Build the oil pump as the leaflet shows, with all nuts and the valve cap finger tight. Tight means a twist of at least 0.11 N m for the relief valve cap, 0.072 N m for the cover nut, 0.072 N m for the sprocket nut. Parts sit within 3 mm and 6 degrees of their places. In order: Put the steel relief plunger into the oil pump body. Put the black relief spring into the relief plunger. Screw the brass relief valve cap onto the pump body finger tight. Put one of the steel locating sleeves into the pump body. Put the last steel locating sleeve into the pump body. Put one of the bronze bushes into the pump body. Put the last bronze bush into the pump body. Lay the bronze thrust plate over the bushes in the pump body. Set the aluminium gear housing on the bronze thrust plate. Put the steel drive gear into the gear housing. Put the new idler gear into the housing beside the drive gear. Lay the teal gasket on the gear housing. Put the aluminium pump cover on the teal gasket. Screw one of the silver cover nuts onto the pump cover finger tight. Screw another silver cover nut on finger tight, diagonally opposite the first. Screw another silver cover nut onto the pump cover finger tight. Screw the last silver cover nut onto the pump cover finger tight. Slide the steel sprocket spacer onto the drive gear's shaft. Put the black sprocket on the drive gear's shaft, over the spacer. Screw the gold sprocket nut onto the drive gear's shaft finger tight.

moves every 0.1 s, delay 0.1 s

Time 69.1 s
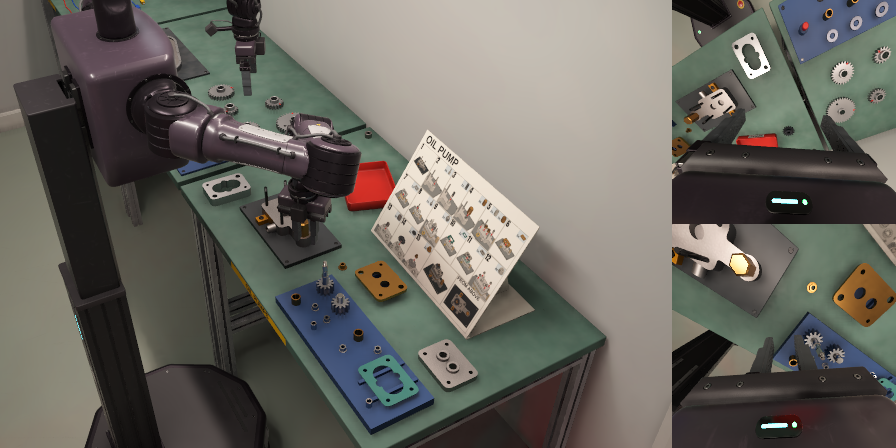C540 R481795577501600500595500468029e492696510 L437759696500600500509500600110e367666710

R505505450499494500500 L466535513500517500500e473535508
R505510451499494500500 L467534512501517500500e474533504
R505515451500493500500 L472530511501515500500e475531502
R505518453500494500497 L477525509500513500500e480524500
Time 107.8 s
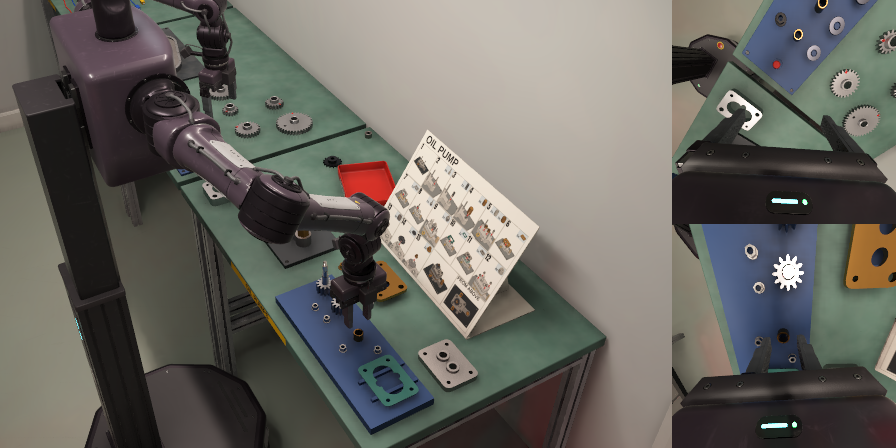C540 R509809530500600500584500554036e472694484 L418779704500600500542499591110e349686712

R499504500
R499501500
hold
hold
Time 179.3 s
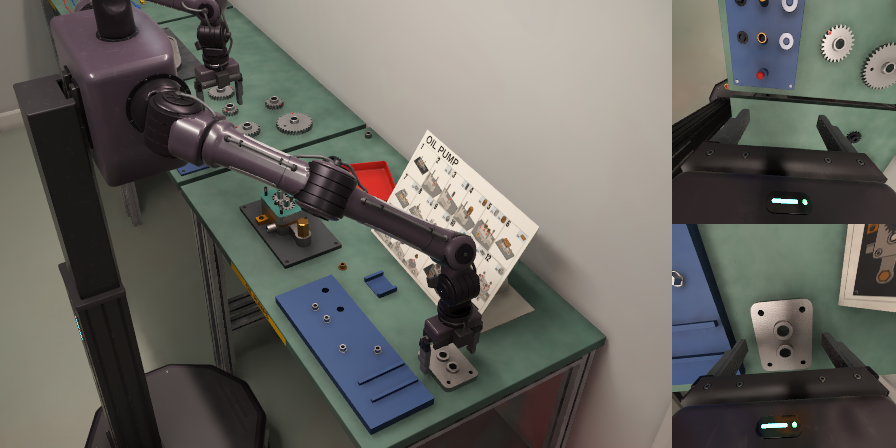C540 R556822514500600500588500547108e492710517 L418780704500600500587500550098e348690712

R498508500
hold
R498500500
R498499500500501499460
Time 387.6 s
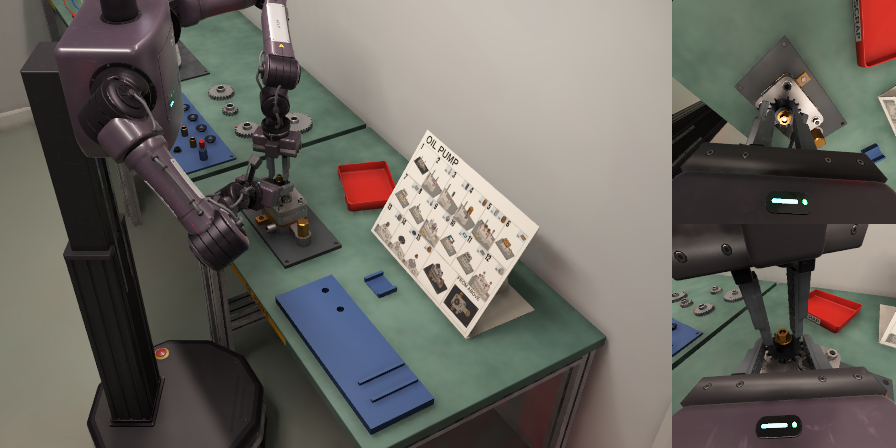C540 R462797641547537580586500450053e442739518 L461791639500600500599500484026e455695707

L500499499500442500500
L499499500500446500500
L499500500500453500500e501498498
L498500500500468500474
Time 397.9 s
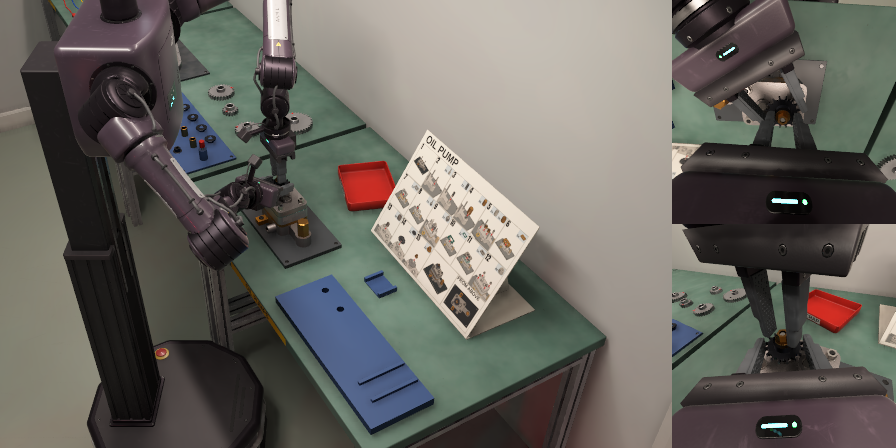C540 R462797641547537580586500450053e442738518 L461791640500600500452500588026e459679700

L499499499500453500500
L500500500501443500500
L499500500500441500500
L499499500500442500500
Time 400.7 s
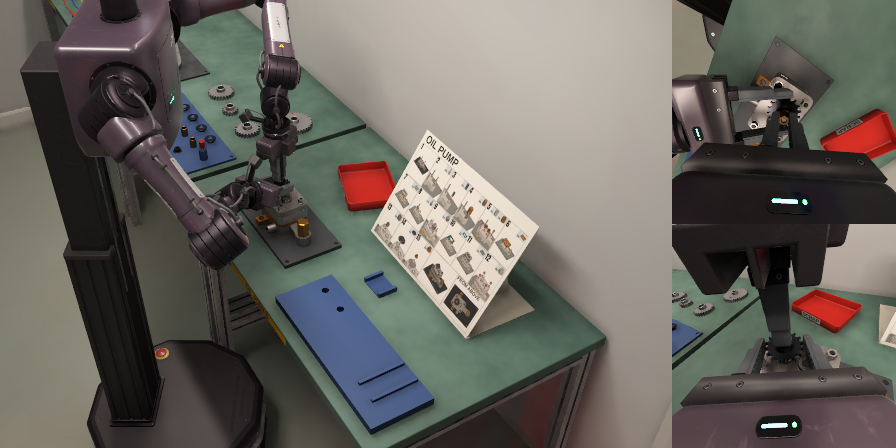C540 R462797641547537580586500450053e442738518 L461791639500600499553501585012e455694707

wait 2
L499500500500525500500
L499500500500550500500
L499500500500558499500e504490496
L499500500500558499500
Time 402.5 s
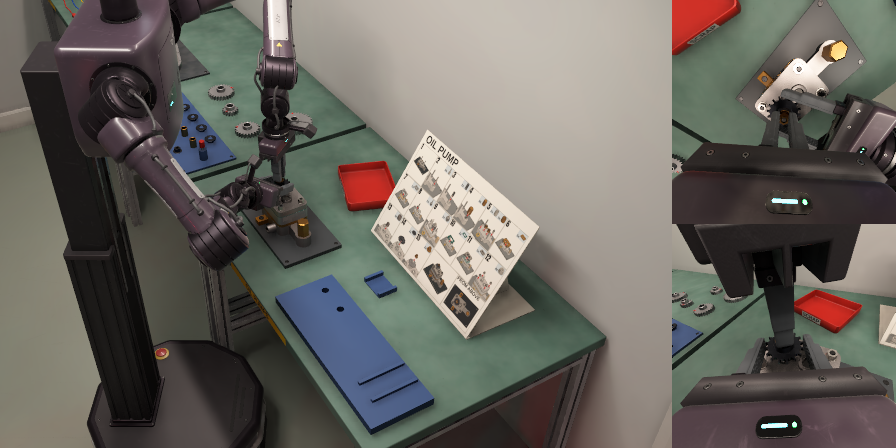C540 R462797641547537580586500450053e442738518 L461791639500600500444500417012e459681701

L499500501500559500500
L499500501500558500500e500502500
L499500501500558500500
L499500501500558500500
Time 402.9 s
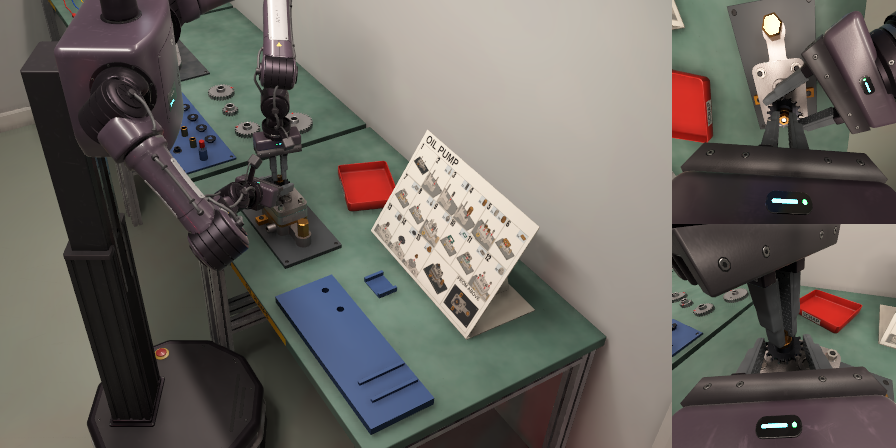C540 R462797641547537580586500450053e442739518 L461791639500600500402500482012e459681701

L499500501500559500500e500503501
L499500501500557500500
L499500501500550500500
L499500501500541500514
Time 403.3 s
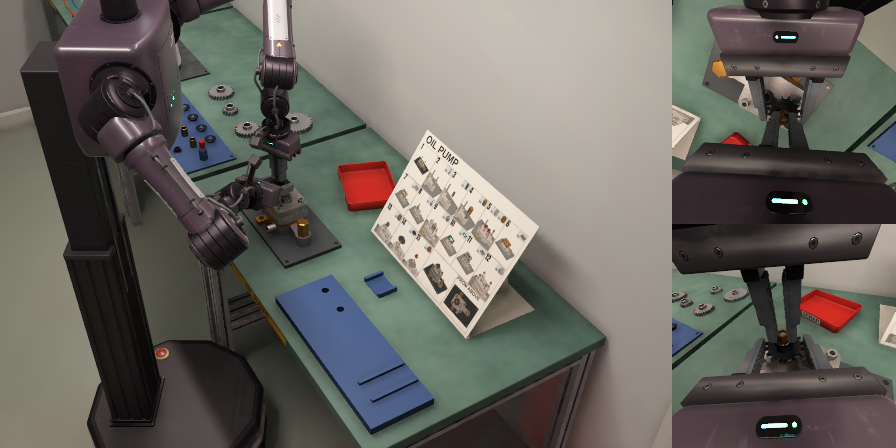C540 R462797641547537580586500450053e442738518 L461791639500600500424500565012e459681701

L499500501500523500500
L499500501500507500500
hold
L499500499500500500500
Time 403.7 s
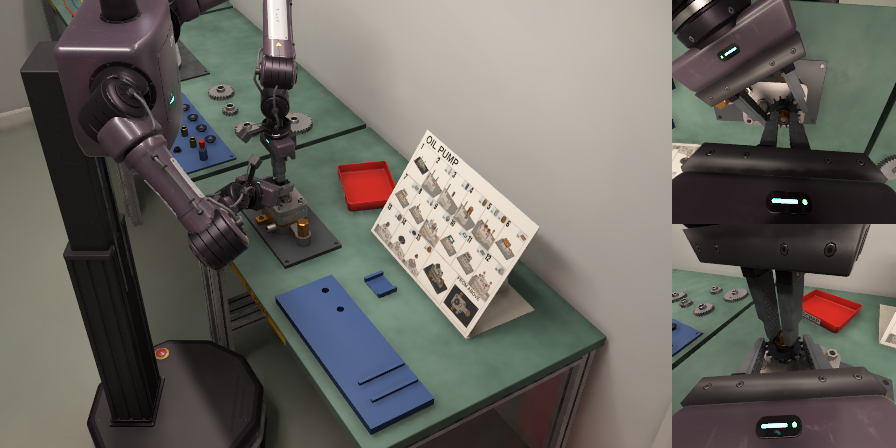C540 R462797641547537580586500450053e442738518 L461792639499600500454500589022e459679700

L499499499
L499499499500496499500
L499500500500475499500
L499500500500453500500
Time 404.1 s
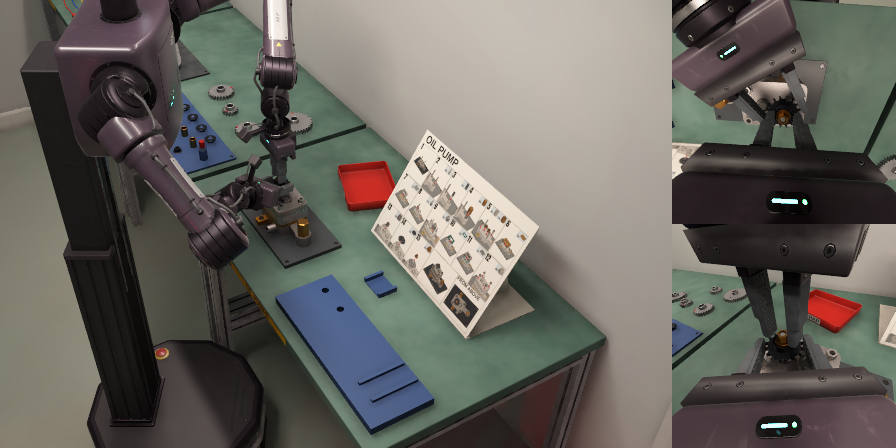C540 R462797641547537580586500450053e442738518 L461792639500600500447500585026e459680700

L499500500500443501500
L499500500500442500500
L499500500501442500500e499510503
L499499500500442500500
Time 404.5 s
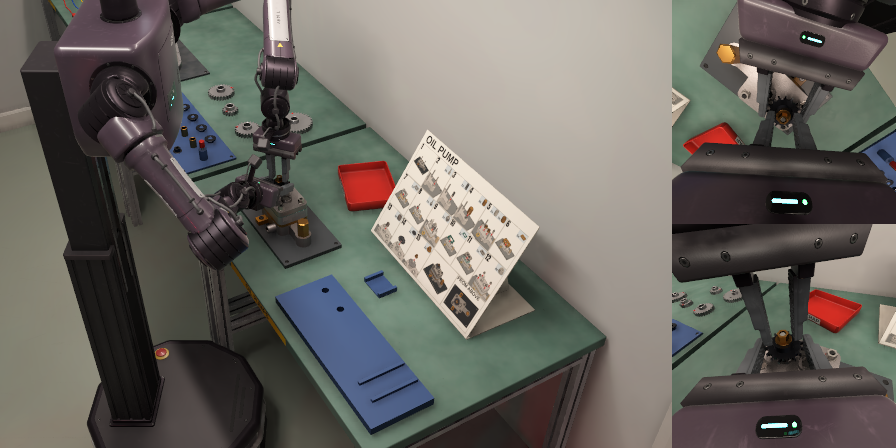C540 R462797641547537580586500450053e442738518 L461792639500600500404500527026e458685703

L499499500500442500500
L499499500500442500500
L499500500500441500500e499508503
L499500500500441500500
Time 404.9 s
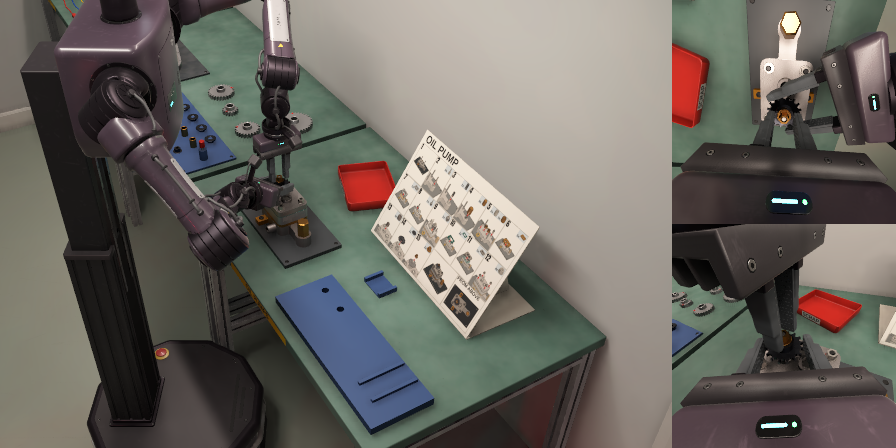C540 R462797641547537580586500450053e442739518 L461792639500600499426499433026e456690706

L499499499501442500500
L499499499501442500500
L499500500500442500500e498507502
L499500500500442500500
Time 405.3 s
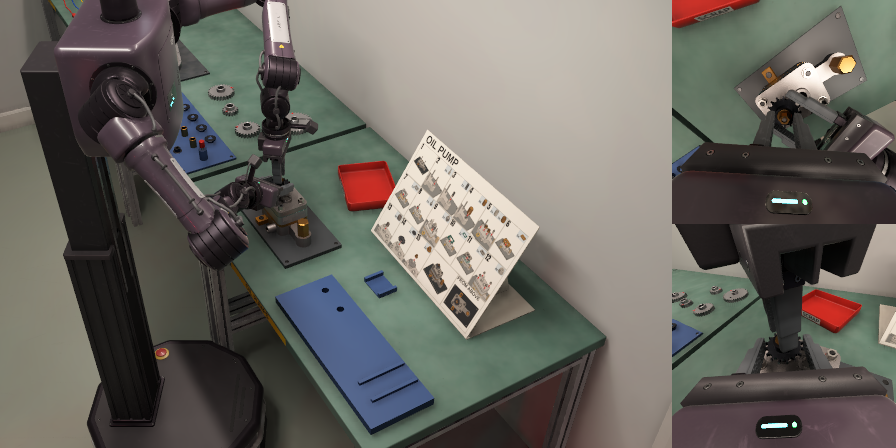C540 R462797641547537580586500450053e442739518 L461792639500600500495500400026e456694706

L499500500500442500500
L499500500500442500500e500501499
L499499500500442500500e501497498
L499499499500441500500
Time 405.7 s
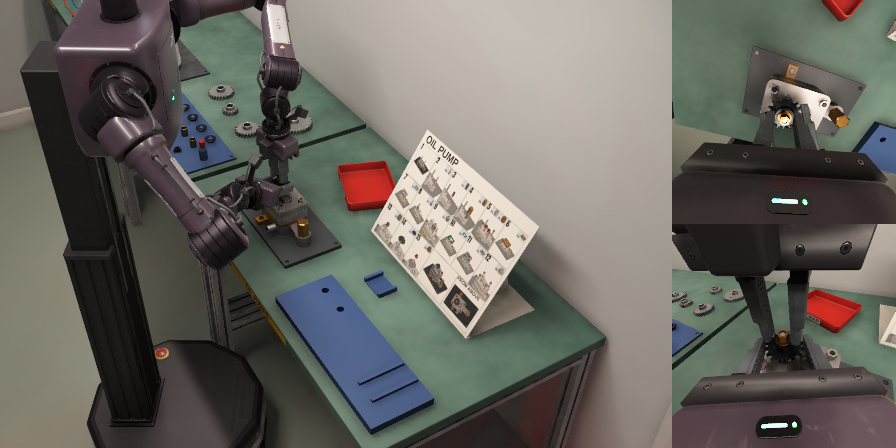C540 R462797641547537580586500450053e442738518 L461792639500600499582500443026e455695707

L498500500500441500500e500502499
L498500500500442500500e503494496
L499499500500442501500
L499499500500443501500
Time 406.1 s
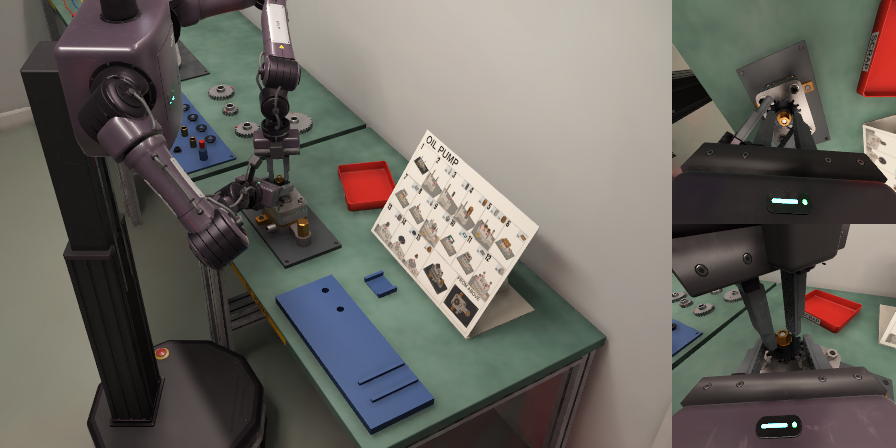C540 R462797641547537580586500450053e442739518 L461792639500600500598500517026e455695707

L499499500500450500500e501498497
L499500500500460500474e503492495
L499499499500477500500
hold
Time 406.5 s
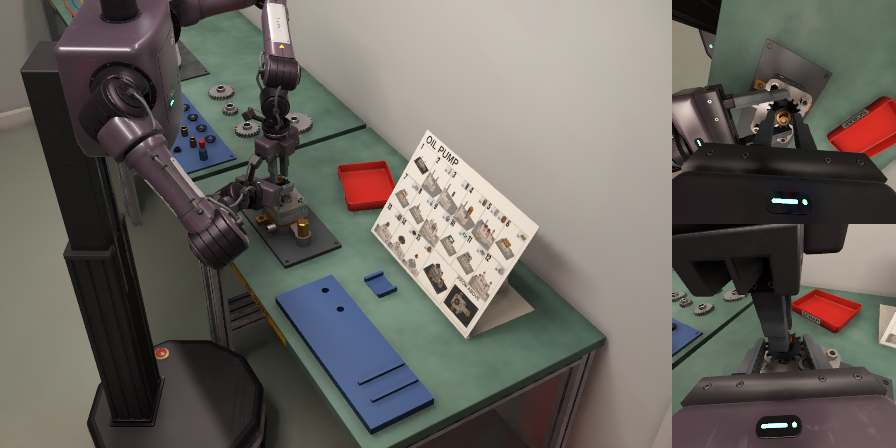C540 R462797641547537580586500450053e442738518 L461792639500600500556500583026e455695707

L499499500500499500500
hold
hold
hold
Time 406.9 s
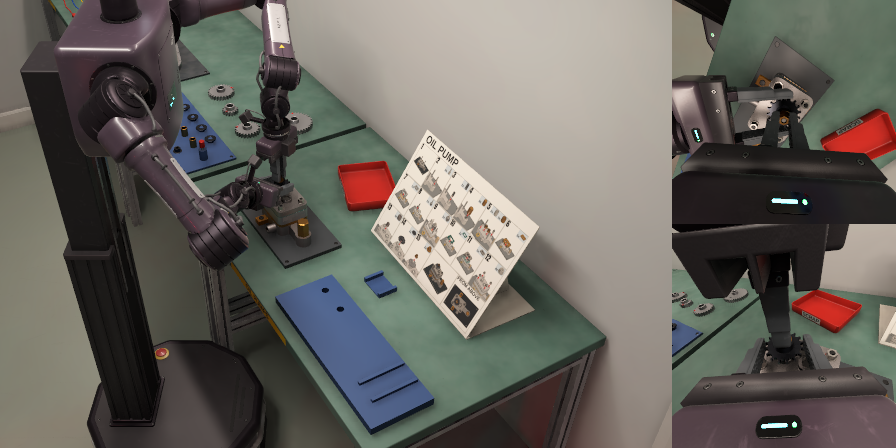C540 R462797641547537580586500450053e442738518 L461792639500600500554500584012e455695707

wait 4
L499500500
hold
hold
L499500499500525500500
L499500499500550500500
L499500500500558500500e504489496
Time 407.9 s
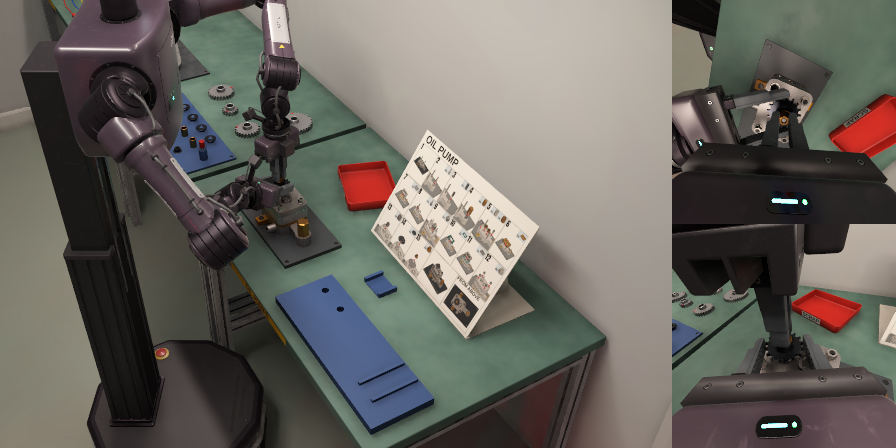C540 R462797641547537580586500450053e442738518 L461792639500600500581500559012e456694707

L499500500500558500500
L499500499500558499500
L498500499500558499500e504491494
L499500499500558500500
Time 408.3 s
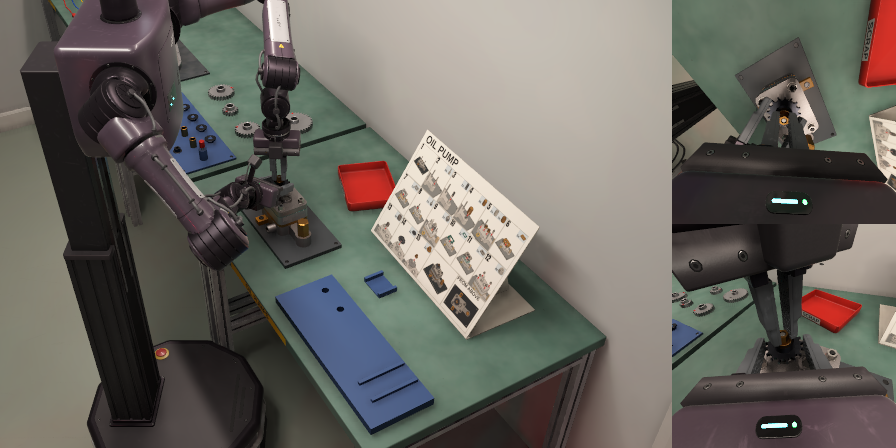C540 R462797641547537580586500450053e442739518 L461792639500600500599500484012e456690705

R499500500 L499500500500558500500
L498500500500558500500e503488495
L498500500500559499500
L498500500500559500500
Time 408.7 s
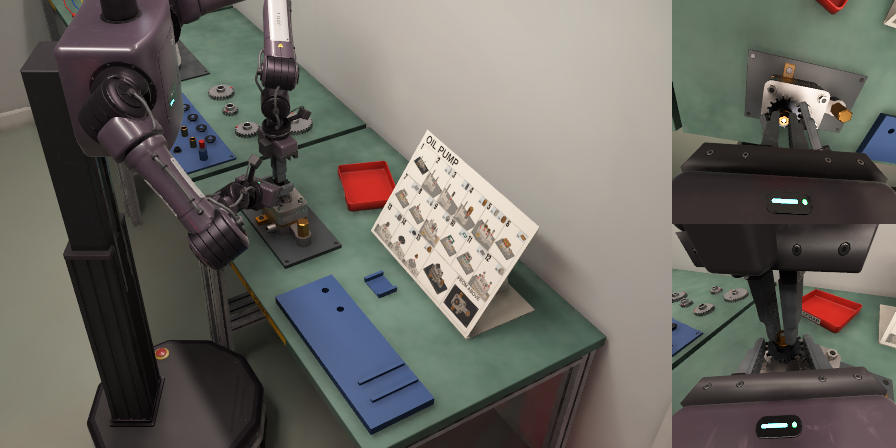C540 R462797641547537580586500450053e442738518 L461792639500600500539500408012e458684702

L498500500500558500500e503490492
L498500500500558500500e502493495
L498500500500558500500e500501500
L498500500500558500500
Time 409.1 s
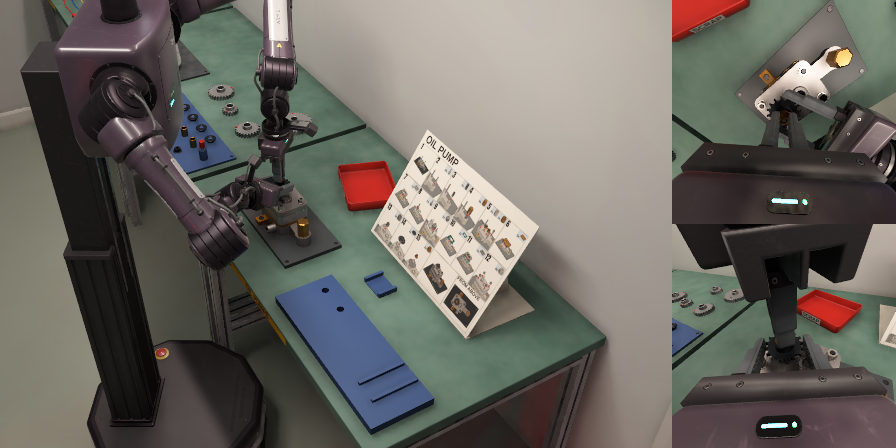C540 R462797641547537580586500450053e442739518 L461792639500600500463500407012e459681701

L498500500500559500500e500503501
L498500500500558500500
L499500500500558500500e500501501
L499500500500559500500
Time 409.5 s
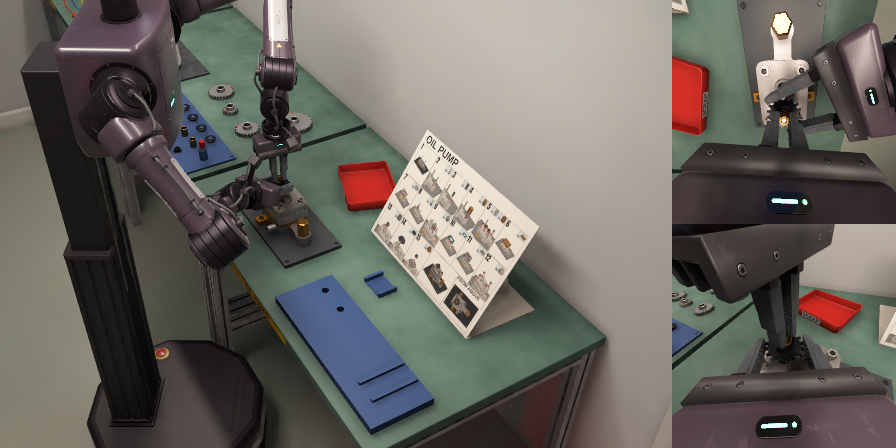C540 R462797641547537580586500450053e442739518 L461792639500600500402500482012e459682701

L499500501500559500500
L499500500500558500500e500503501
L499500500500557500500
L499500501500551500500
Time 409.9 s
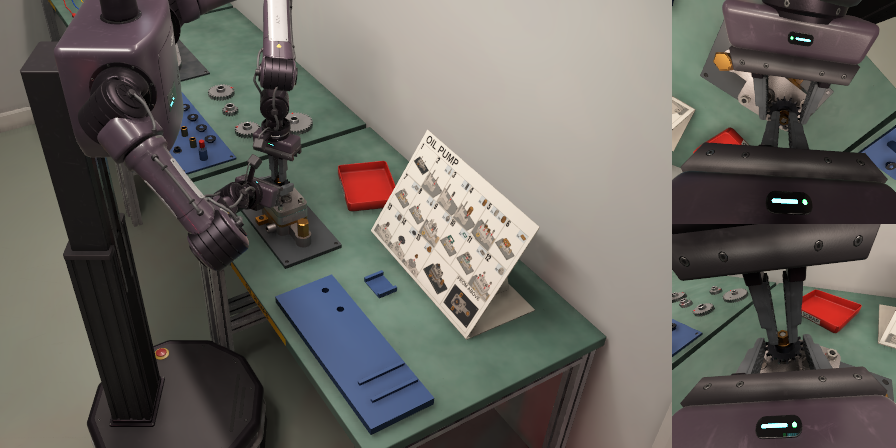C540 R462797641547537580586500449053e442739518 L461792639500600500417500556012e459681700

L499500500500541500514
L499500500500523500500
L499500500500508500500
hold
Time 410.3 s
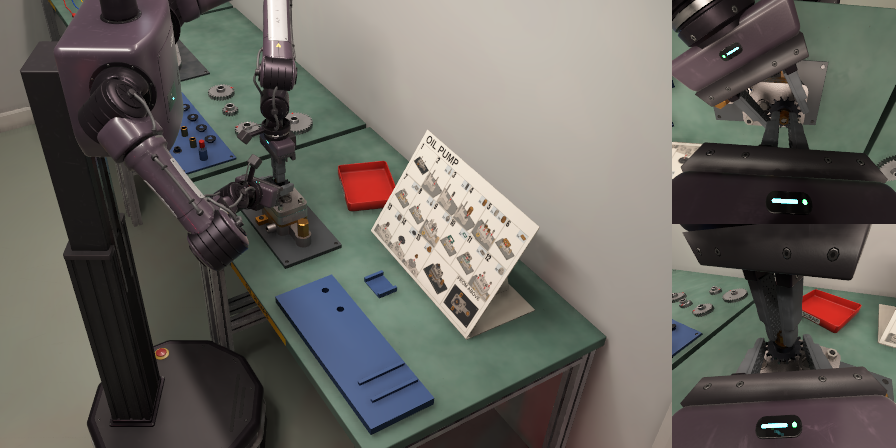C540 R462797641547537580586500449053e441739518 L461792639500600500453500588012e459679699

hold
hold
L499499500500496500500
L499499500500475500500
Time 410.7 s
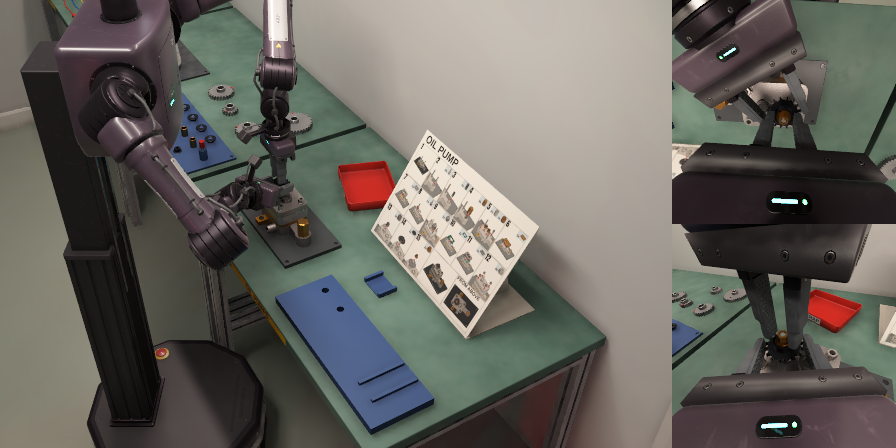C540 R462797641547537580586500450053e442739518 L461792639500600500452500588026e459680699

L499499500500453500500
L499499500500444500500
L499499500500444500500
L499500500500458500500
